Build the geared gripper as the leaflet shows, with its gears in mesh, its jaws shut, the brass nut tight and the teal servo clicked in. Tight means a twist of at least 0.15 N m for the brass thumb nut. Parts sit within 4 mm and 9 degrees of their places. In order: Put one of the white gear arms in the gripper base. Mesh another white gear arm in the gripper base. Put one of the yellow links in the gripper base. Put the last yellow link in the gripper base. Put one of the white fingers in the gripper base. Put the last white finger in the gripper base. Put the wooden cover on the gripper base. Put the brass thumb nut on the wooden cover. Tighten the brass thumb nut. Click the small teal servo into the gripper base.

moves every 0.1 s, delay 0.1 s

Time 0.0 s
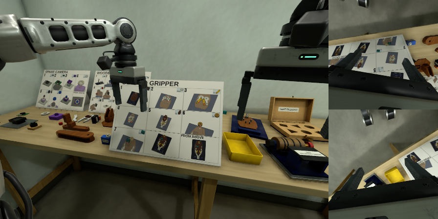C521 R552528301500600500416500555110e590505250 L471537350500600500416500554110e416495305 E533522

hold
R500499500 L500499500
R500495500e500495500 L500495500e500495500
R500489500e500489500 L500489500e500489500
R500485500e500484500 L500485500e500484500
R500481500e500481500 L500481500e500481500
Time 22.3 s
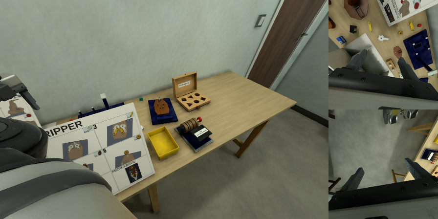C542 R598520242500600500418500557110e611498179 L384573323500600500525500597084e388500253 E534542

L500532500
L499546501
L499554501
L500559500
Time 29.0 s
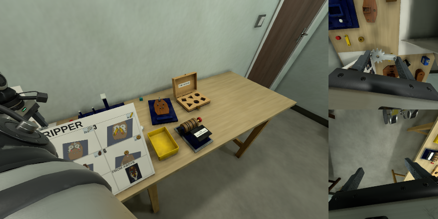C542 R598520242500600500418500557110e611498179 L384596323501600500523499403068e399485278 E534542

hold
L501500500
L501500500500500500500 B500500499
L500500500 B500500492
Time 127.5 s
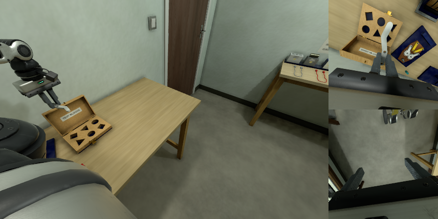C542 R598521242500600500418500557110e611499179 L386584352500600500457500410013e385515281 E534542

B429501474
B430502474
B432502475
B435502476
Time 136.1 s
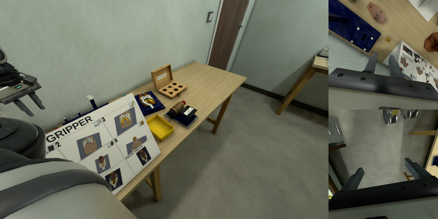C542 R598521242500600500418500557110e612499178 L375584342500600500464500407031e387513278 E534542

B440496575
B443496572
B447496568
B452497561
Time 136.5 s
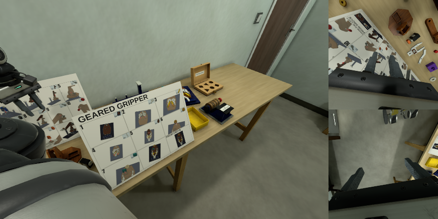C542 R598521242500600500418500557110e612499179 L375584342501600500464500407031e387513278 E534542

B458498553
L501500501 B466499544
B474499535
L502500502 B482500524
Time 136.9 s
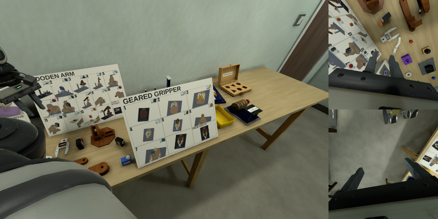C541 R598521242500600500418500557110e612499179 L375584342501600500464500407031e386513275 E534542

R502501500 B490500512
L502500502
R501500500
hold
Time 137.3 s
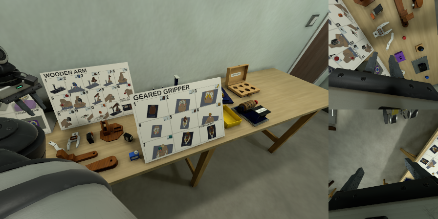C542 R598521242500600500418500557110e611499179 L375584343501600500464500407031e384513273 E534542

hold
hold
L487501493
L474505486
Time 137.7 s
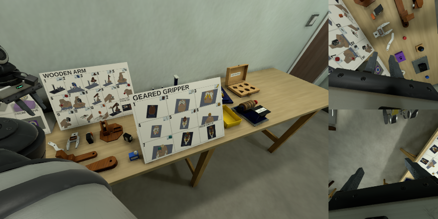C542 R598521242500600500418500557110e611499179 L375584342500600500464500407031e384513273 E534542

L472523486
L479544490500501500500
L489558494
L496562497
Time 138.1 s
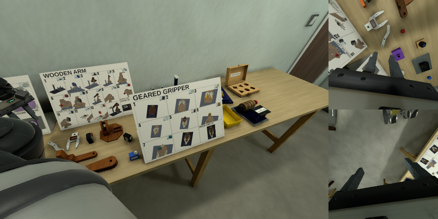C542 R598521242500600500418500557110e611499179 L364598337501600499463500407031e383516272 E534542

L500559498500501501500
L500552499
L500543500
L500532501
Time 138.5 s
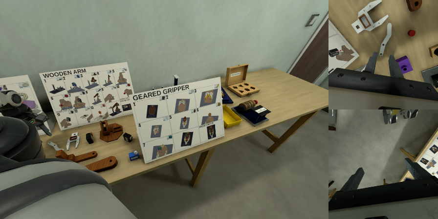C542 R598521242500600500418500557110e611499179 L364622336500600499462499407031e383524280 E534542

L500517501
L500505500
hold
hold
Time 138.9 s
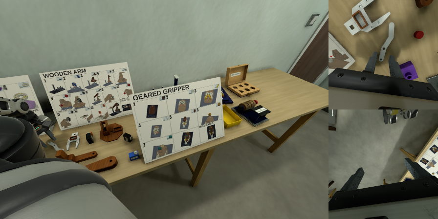C542 R598521242500600500418500557110e611499179 L364629336500600499462499407031e384528285 E534542

hold
hold
hold
L501500500
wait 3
L500506501500501499500
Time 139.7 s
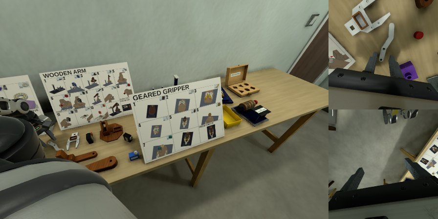C542 R598521242500600500418500557110e611499179 L364629336500600499462499407031e384528285 E534542

L500511502
L500511503
L499508501
hold
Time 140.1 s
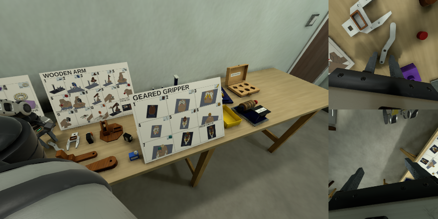C542 R598521242500600500418500557110e611499179 L364632337501600499461500408031e385530287 E534542

hold
L500500500
L500501500500500500469
hold
L500500500
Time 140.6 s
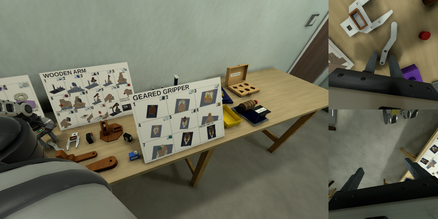C542 R598521242500600500418500557110e611499179 L364634337501600499461500408020e385530288 E534542

hold
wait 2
L500491499
L500480499
L500470500
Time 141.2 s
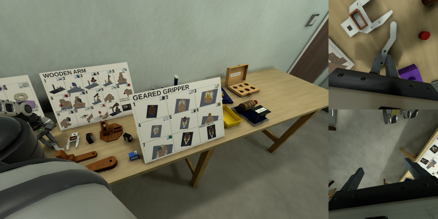C542 R598521242500600500418500557110e611499179 L364632337501600499461500408013e385530287 E534542

L500464500
L500460500e496487479
L500460500
L500465500500500500500
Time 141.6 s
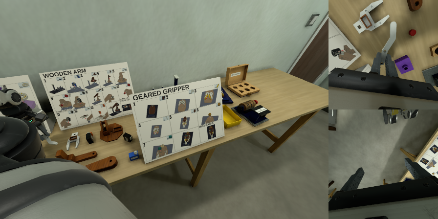C542 R598521242500600500418500557110e611499179 L364617337500600500461500408013e383523279 E534542

L500473500
L500486500
L500496501
L500500501
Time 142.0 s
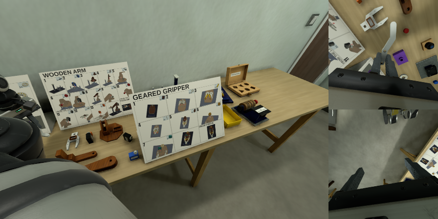C542 R598520242500600500418500557110e611499179 L364605337500600500461500408013e383519275 E534542

hold
L500498500
L500486500500502500500
L500472500500505500500
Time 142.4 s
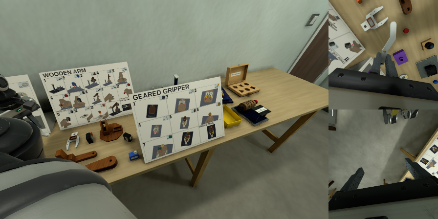C542 R598520242500600500418500557110e611499179 L364604337500600500461500408013e383519275 E534542

L500459500500509500500
L501450501500512500500
L506446505500515500500
L514448512499517500500
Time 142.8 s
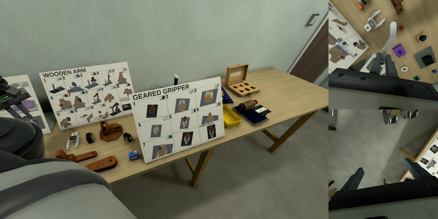C542 R598520242500600500418500557110e611499179 L364587338500600500450500413013e383514270 E534542

L528464523499518500500
L540483534500518500500
L546495539500517500500
L547499539500515499500
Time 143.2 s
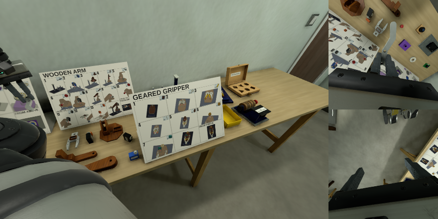C542 R598520242500600500418500557110e611499179 L375571347500600500429499429013e385511276 E534542

L544501536500511500500
L538501531500507500500
L522500518
L507500506
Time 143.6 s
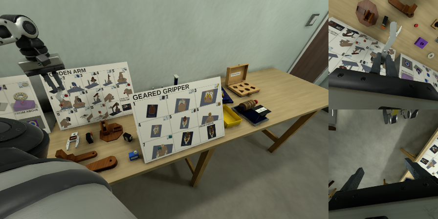C542 R598520242500600500418500557110e611499179 L394571362500600499418499443013e388517291 E534542

hold
L500500499500501500500
hold
hold
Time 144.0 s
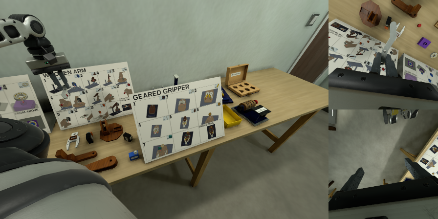C542 R598520242500600500418500557110e611499179 L396571364500600499417499444013e388518292 E534542

L499500500 B501500499
B501500492
B500500484
B499500482
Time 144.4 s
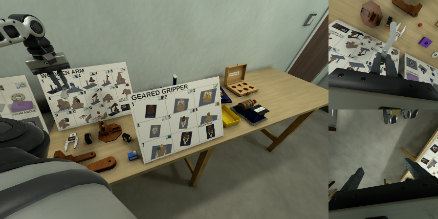C542 R598520242500600500418500557110e611499180 L396571364500600499417499444013e388518291 E534542

B500500490
B506500492
B515500484
L502500501500500500500 B525499471
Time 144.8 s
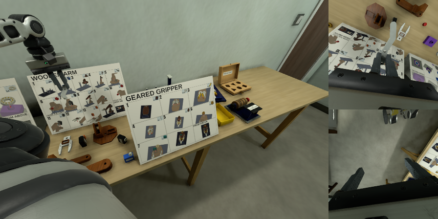C541 R598520242500600500418500557110e611499179 L396571364500600500417500444013e388518291 E534542

R502501501 L503500502 B534499460
B542498450
B549497442
R501501500 L501500501 B554497435
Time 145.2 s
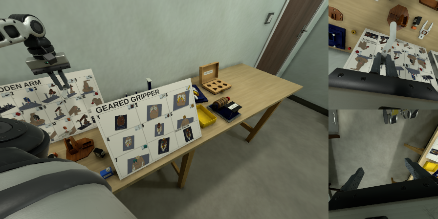C541 R598520241500600500418500557110e611499179 L396571364500600500417500444013e386518288 E534542

L502500501 B559496429
B562496425
R501500500 B564495424
L501499500 B564495424
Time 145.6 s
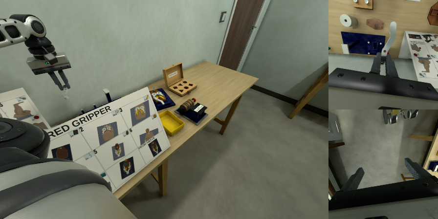C542 R598520241500600500418500557110e610499179 L396571364500600499417499444013e385518286 E534542

B562496425
B559496428
B555496433
B550497440
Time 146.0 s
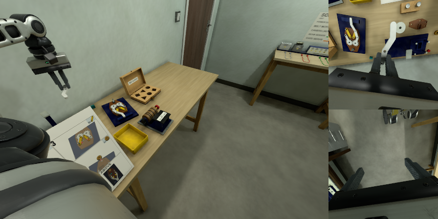C542 R598520241500600500418500557110e610499179 L396571364500600499417499444013e385518287 E534542

B543498448
L498500499 B535499457
L498500498 B527499468
B518500479
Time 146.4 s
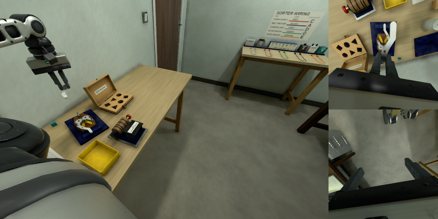C542 R598520241500600500418500557110e611499179 L396571364500600499417499444013e387518290 E534542

R499500500 L499499499 B508500491
L498500499
L498500498
hold
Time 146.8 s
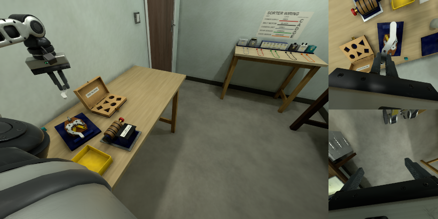C542 R598520242500600500418500557110e611499179 L396571364500600499417499444013e389518293 E534542

R501500501
hold
hold
hold
L496513496
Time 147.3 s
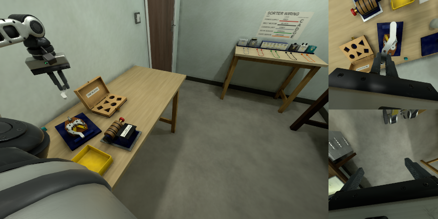C542 R598520242500600500418500557110e611499179 L396571364500600499417500444013e388517292 E534542

L492528494
L493545495
L497558498
L500564499500499500500
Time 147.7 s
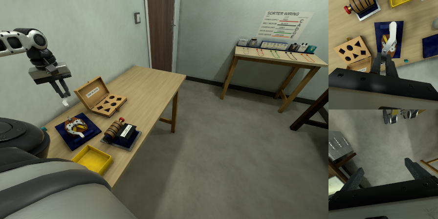C542 R598520242500600500418500557110e611499179 L393583362500600499417499444013e388517291 E534542

L500563500
L500556500
L500548500
L500536500
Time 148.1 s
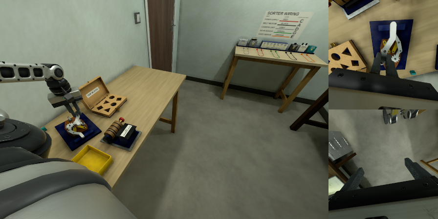C542 R598520242500600500418500557110e611499179 L393610362500600499418499443013e390523297 E534542

L500524500
L500512500
hold
hold
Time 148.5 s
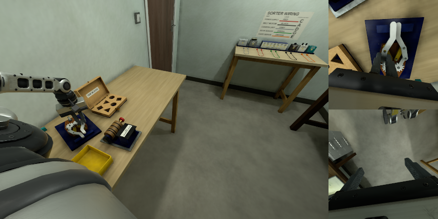C542 R598520242500600500418500557110e611499179 L393621362500600499418499443013e392527302 E534542

hold
hold
hold
L499499499
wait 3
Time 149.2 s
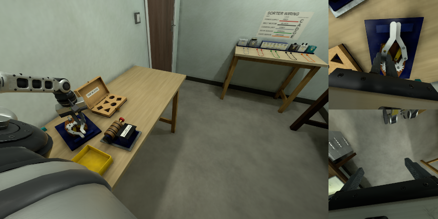C542 R598520242500600500418500557110e611499179 L393621362500600499418500443013e392527301 E534542

L499502500
L499504500
L500505500
L501505500
L500504500
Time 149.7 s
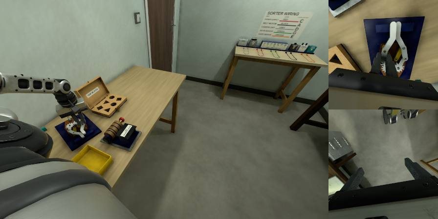C542 R598520242500600500418500557110e611499179 L393623362500600499418500443013e392527302 E534542

L500503500
L500503500
L500503500
hold
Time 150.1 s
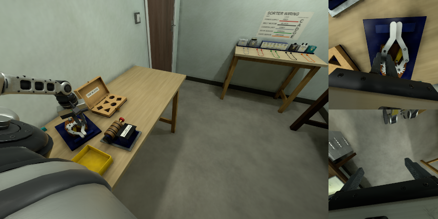C542 R598520242500600500418500557110e611499179 L393624362500600499418499443013e392528303 E534542

hold
hold
L500501500500501500500
L500503500
L500505500
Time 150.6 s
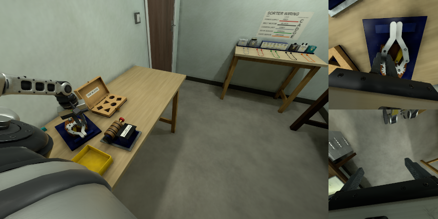C542 R598520242500600500418500557110e611499179 L393625362500600499417499444013e393528303 E534542

L501504500
L500502499
L500501498500500500515
L499501498501500500507
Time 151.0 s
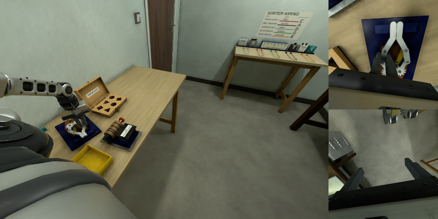C542 R598520242500600500418500557110e611499179 L393626362500600499417500444013e393529303 E534542

hold
L500500500500500500500
hold
hold
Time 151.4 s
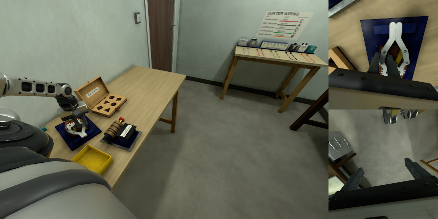C542 R598520242500600500418500557110e611499179 L393626361500600500417500444020e393529303 E534542

L500484500
L500466500
L499451497500497500500
L499444490500494500516
